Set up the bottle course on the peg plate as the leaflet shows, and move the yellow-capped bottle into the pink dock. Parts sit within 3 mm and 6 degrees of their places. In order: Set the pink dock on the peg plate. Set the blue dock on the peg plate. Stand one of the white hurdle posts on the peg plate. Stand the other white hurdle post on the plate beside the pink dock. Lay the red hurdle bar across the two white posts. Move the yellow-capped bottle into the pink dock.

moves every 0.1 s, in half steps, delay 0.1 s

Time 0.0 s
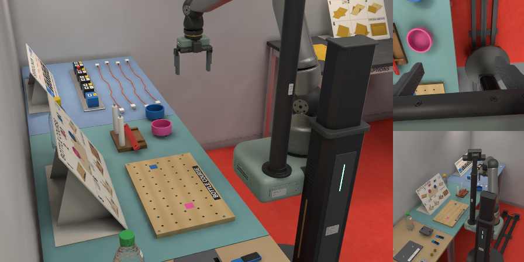C527 R504647655500600500593500536110e568553602

hold
R500494500
R500482500e500482500
R500466500e500464500
R500454500e500456500
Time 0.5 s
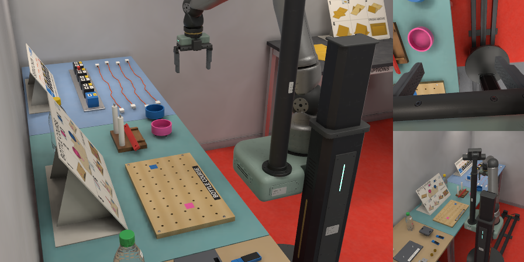C527 R504643655500600500593500536110e568549602

R500450500e501458499
R500452500e501458499
R500458500e500458500
R500464500e499458501
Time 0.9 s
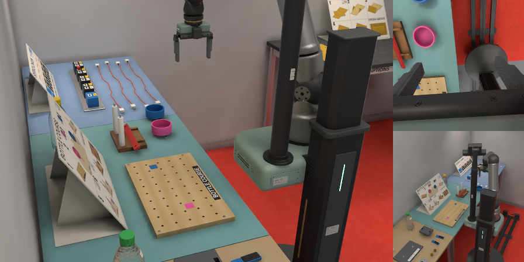C527 R504632655500600500593500536110e568540601

R500476500e496464504
hold
hold
hold
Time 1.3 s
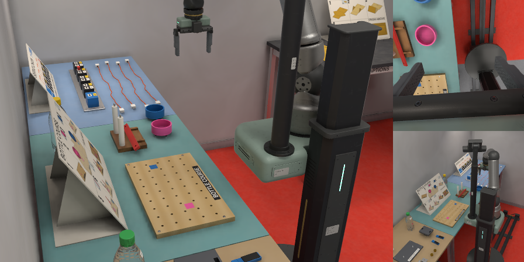C527 R504629655500600500593500536110e568535602

hold
hold
B500500501
B503500506
B507500515
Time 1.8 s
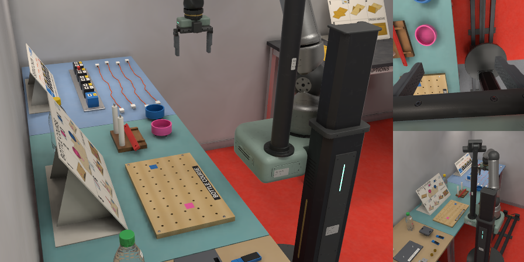C527 R503629655500600500593500536110e567535602

B512500525
B516500534
B520499542
B524498550
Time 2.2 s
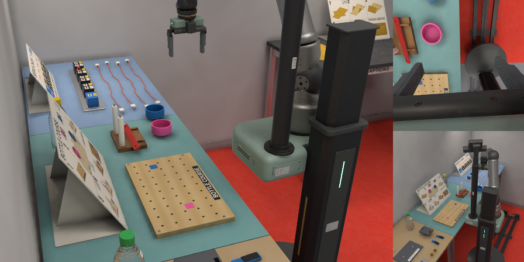C527 R495629652500600500590500544110e562535605

B528497557
B532495564
B535493569
B537491574
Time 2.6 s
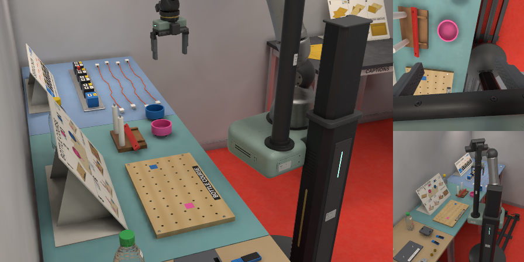C527 R481629646500600500582500557110e556535610

B538488577
B538485579
B538483580
B538481580
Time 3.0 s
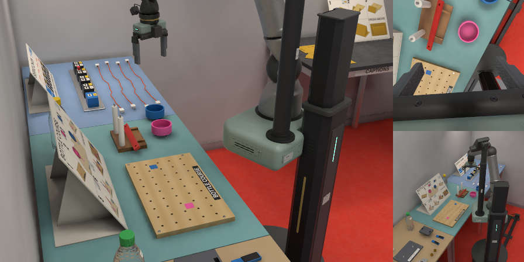C527 R464629634500600500564500577110e545535619

B536478579
B533477577
B530477574
B526477569
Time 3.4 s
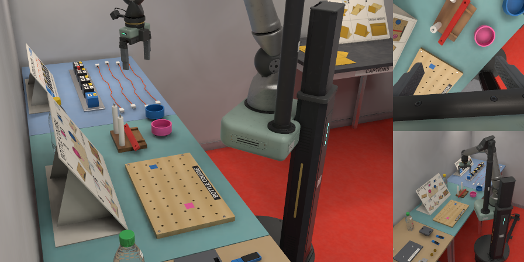C527 R455629622500600500544500590110e537535627

R501498501 B522478563
B519479556
B516481550
B512484542
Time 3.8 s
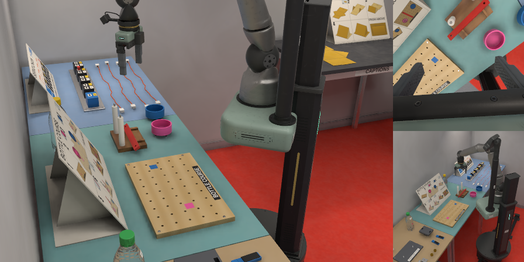C527 R453629611500600500526500596110e534535632

B509487534
B506491525
B503494515
hold
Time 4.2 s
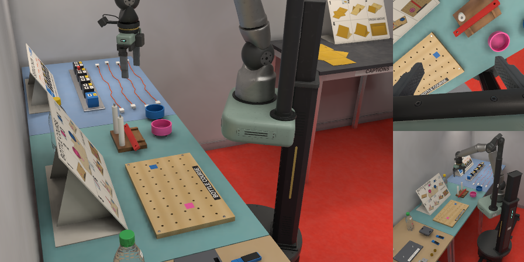C527 R454629606500600500517500599110e533535634

hold
hold
hold
hold
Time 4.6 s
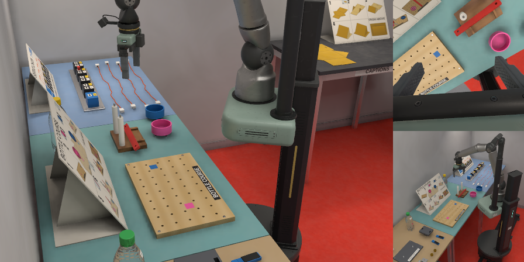C527 R454629606500600500517500599110e533535634

hold
R509526508501514507492
R519556515505530514500
R530584525507546520500
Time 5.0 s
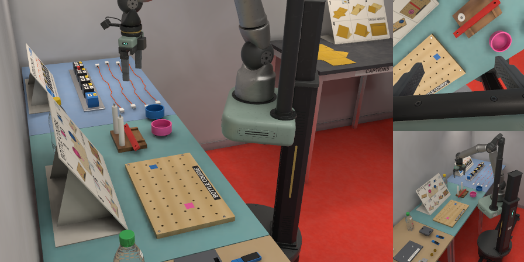C527 R456635608495600502528500596102e535535634

R536604529511556525500
R540612534515562526500
R542614535518562524500
R545614535520562522500
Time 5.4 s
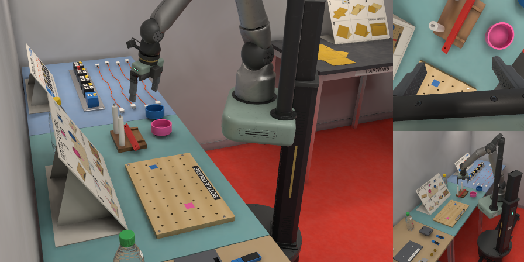C527 R465659615481597518567499574102e534537626

R547614536523564520500e471552371
R549610537526564517500e472576351
R545602535526558514500e473590358
R535578528519546510500e477582395
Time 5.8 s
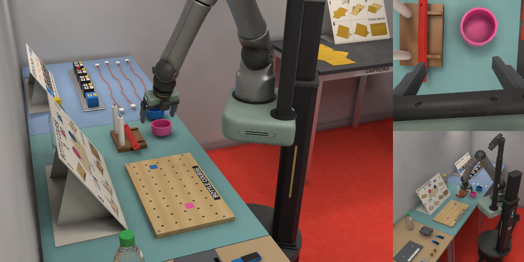C527 R475683623483588544593500536102e527552597

R524554519514532507500e481560434
R514528509507516502500e489532470
hold
R501500501
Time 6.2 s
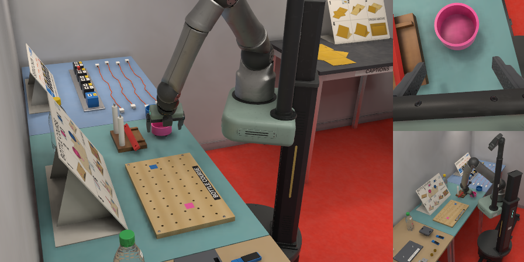C527 R478691626488585552598500522102e525560588

hold
hold
R497500508493500498500
R496502520483500496500
R495504531472500493500
